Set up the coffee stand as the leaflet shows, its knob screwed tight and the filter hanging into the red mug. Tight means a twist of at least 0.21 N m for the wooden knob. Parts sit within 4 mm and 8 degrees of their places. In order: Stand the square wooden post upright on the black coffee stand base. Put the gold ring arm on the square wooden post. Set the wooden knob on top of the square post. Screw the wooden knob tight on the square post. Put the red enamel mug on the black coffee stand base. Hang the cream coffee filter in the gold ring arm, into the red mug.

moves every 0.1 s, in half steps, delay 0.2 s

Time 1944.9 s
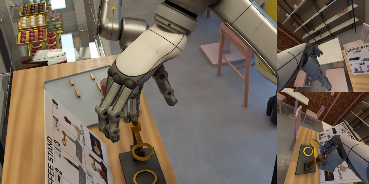C536 R483680471500600500473500404034t515526634i526576635m507576635r489543571e485583568 L491603374500600500583500556104t509510633i525388635m507387635r489387631e575600347

Rt500504499i500497499m500499499
Rt501511497i499495498m500496498r500501498
Rt502519494i499492497m500492496r500500497
Rt502523492i499490497m500490496r500500497
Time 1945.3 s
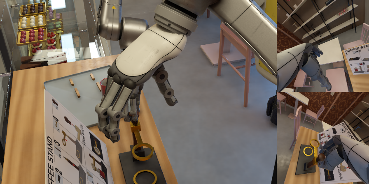C536 R483680471500600500473500404024t515530634i525570635m507571635r489543571e485583568 L491603375500600500583500556104t509510633i525388635m507387635r489387631e575600347

Rt502521493r500500497
Rt501521493i498490497r500500497
Rt501521493r500500497
Rt501521493r500500497
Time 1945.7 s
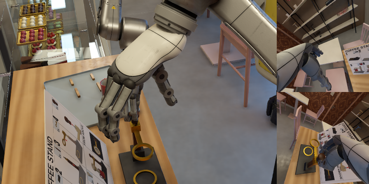C536 R483680471500600500473500404022t516532633i526569635m507570634r489544566e485583568 L491603375500600500583500556104t509510633i525388635m507387635r489387631e575600347

Rt501521493m499490497r500501497
Rt501511497i499495499m500495499r500500499
Rt500501500i501500500m501500500r500500502
Rt500499500i500501500m500501500
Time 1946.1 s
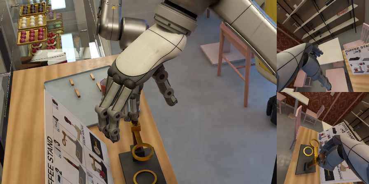C536 R483680471500600500473500404022t516532634i525570635m507570635r489544563e485583568 L491603375500600500583500556104t509510633i525388635m507387635r489387631e575600347

hold
Rt500500499i499501500m500501500
Ri500502500m500502500
Rt500498500i500504500m500504500
Rt500497500i500503500
Ri500501500m500501500
Rt500498500i500501500r500500501
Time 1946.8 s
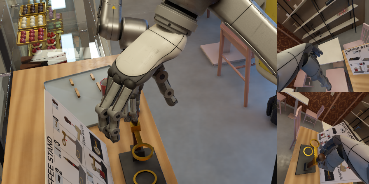C536 R483680471500600500473500404028t515529633i525573635m507573635r489544566e485583568 L491603374500600500583500556104t509510633i525388635m507387635r489387631e575600347

Rm500501500r500499503
Rt500499501i500502501r500500504
Rt500499501r500500504
hold
Rt500503500i500497500m500497501r500500502
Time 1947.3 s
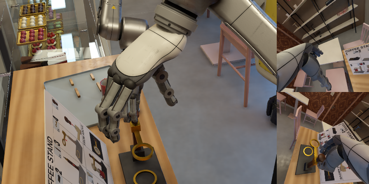C536 R483680471500600500473500404034t514526634i525576635m507576635r489543569e485583568 L491603374500600500583500556104t509510633i525388635m507387635r489387631e575600347

Rt501506500i500494500m500496501
Ri500494500m500496500
Rt501505500i500495500m500495500
Rt500504499i500498499m500497499r500500499
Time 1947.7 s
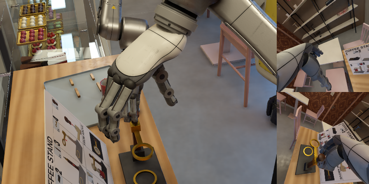C536 R483680471500600500473500404027t515529634i525571636m507573636r489544571e485583568 L491603375500600500583500556104t509510633i525388635m507387635r489387631e575600347

Rt501513496i499494498m500494498r500500497
Rt502521493i499491497m500491496
Rt501519494i499492497m500492496r500500497
Rt501519494i499490497m499490496r500500497
Rt501519494r500500497
Rt501520494r500500497
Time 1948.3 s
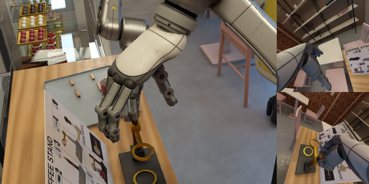C536 R483680471500600500473500404022t516532634i526569635m507570635r489544568e485583568 L491603375500600500583500556104t509510633i525388635m507387635r489387631e575600347

Rt501520494m500491497r500501497
Rt501519494r500501497
Rt501510498i499495499m500496499r500500499
Rt500500499i499500500m499500500r500499502
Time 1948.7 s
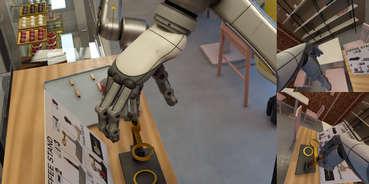C536 R483680471500600500473500404022t515532634i526569635m506570635r489544564e485583568 L491603375500600500583500556104t509510633i525388635m507387635r489387631e575600347

Rt500499500i500501500
Rm500501500
Rt500501500i500501500
Rt500500499i500501500m501502500
Rt499496500i500504500m500505500
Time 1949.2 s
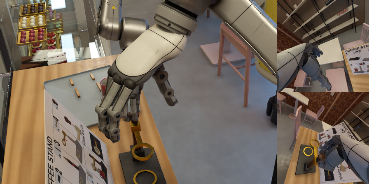C536 R483680471500600500473500404026t515529634i526571635m506571635r489543565e485583568 L491603374500600500583500556104t509510633i525388635m507387635r489387631e575600347

hold
Ri500503500m500503500
Ri500502500r500500503
Ri500502500r500500504
Rm500501500r500500505
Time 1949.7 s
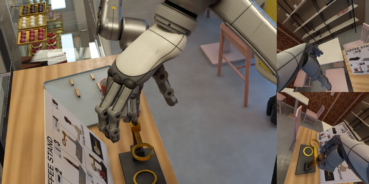C536 R483680471500600500473500404033t514526634i526574635m506576635r489543565e485583568 L491603374500600500583500556104t509510633i525388635m507387635r489387631e575600347

hold
hold
Rt501503500i500497500m501496500r500500501
Rt501505500i500496500m501495500
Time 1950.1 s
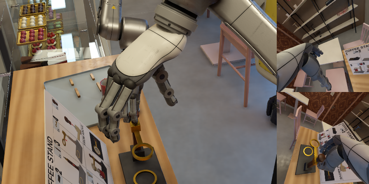C536 R483680471500600500473500404035t514525634i526576635m506577635r489543571e485583568 L491603375500600500583500556104t509510633i525388635m507387635r489387631e575600347

Ri500496500m500495500
Rt501504500i500496500m500495500
Rt500499500i500501500m500499500
Rt500508498i499497499m500497498r500500499
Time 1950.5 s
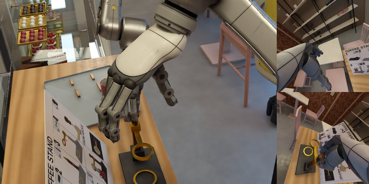C536 R483680471500600500473500404026t515529634i526571635m507571636r489543571e485583568 L491603375500600500583500556104t509510633i525388635m507387635r489387631e575600347

Rt501514496i499495498m499494497r500500497
Rt501517495i499493498m499493497
Rt501515496m500493498r500500497
Rt501514496i499494499m500493498r500500497
Rt501514496r500500497
Rt501514496r500500497
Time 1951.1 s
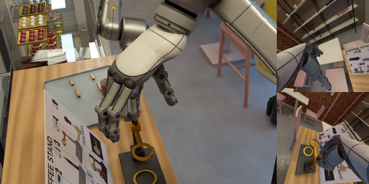C536 R483680471500600500473500404022t516532633i525570634m507570635r489543568e485583568 L491603375500600500583500556104t509510633i525388635m507387635r489387631e575600347

Rt501514496r500501497
Rt500507498i500497499m500497499r500500499
Rt500501500i500501500m501500500r500500502
Rt500499500m500501500
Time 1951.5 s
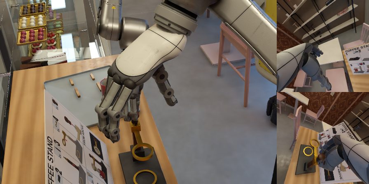C536 R483680471500600500473500404023t515531634i525570635m506570635r489544564e485583568 L491603375500600500583500556104t509510633i525388635m507387635r489387631e575600347

Ri500501500m500501500
Rt500499500i500501500m500501500
Ri500502500m500501500
Rt500497500i500503500m500504500
Rm500503500
hold
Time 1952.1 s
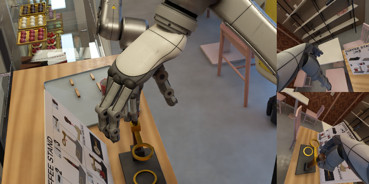C536 R483680471500600500473500404028t515528634i525573635m507573635r489544566e485583568 L491603374500600500583500556104t509510633i525388635m507387635r489387631e575600347

Rt500499500i500502500m500502500r500500502
Rt500499500r500500504
Ri500502500
Rt500499500r500500503
hold
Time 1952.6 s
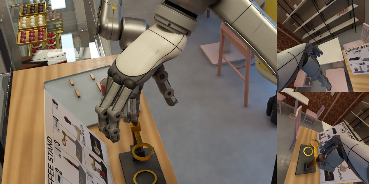C536 R483680471500600500473500404034t515526634i525575635m507576635r489544569e485583568 L491603374500600500583500556104t509510633i525388635m507387635r489387631e575600347

Rt500503500i500498500m500497500
Rt501504500i500497500m500495500
hold
Rt500503500i500497500m500495500
Rt500503500i500497500
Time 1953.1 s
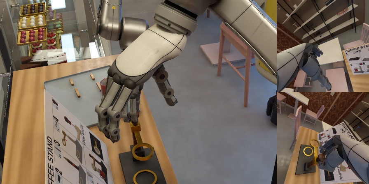C536 R483680471500600500473500404030t515528634i525574635m507574635r489544571e485583568 L491603374500600500583500556104t509510633i525388635m507387635r489387631e575600347

Rt500498500
Ri500497501m500501500
Rt501508499i500499500m500496499r500500499
Rt502518496i499495498m500492497r500500497
Rt502521494i499493497m500490496
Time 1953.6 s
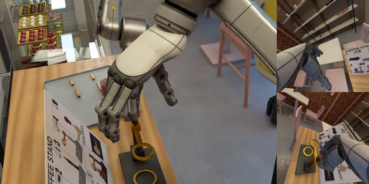C536 R483680471500600500473500404027t515528634i525570635m507571635r489544571e485583568 L491603374500600500583500556104t509510633i525388635m507387635r489387631e575600347

Rt501515496i499494498m500492497r500500497
Rt500507499i500497500m500496499r500500499
Rt500499500i500500501m499500500r500500502
Rt500499500i500501500m500501500
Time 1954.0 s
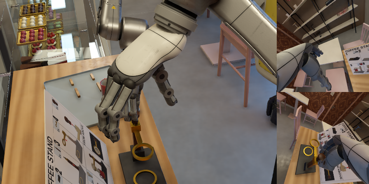C536 R483680471500600500473500404023t515531634i525570635m507570635r489544567e485583568 L491603375500600500583500556104t509510633i525388635m507387635r489387631e575600347

Rt500499500i500501500m500501500
Rt500499500i500502500m500501500
Ri500502500m500502500
Rt499496500i500504500m500504500
hold
Rt500498500m500503500
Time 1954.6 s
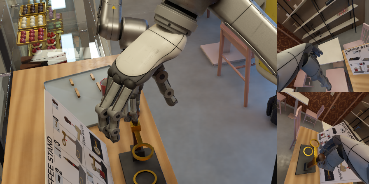C536 R483680471500600500473500404029t515528634i526573635m507573635r489544570e485583568 L491603374500600500583500556104t509510633i525388635m507387635r489387631e575600347

Rt500499500i500501500m500502500r500500501
Ri500501500
Ri500501500m500501500
Ri500501500
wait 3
Rt501504500i500497500m500496500
Rt501505500i500496500m500495500
Ri500496500m500495500
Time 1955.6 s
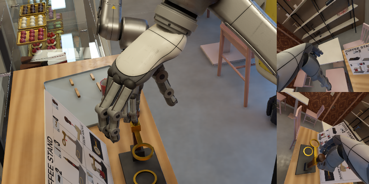C536 R483680471500600500473500404035t514525634i526576635m507576635r489544571e485583568 L491603374500600500583500556104t509510633i525388635m507387635r489387631e575600347

Rt501504500i500496500m500495500
Rt500501500i500501500m500499500
Rt501509498i499497499m500496498r500500499
Rt501517495i499494498m500493496r500500497
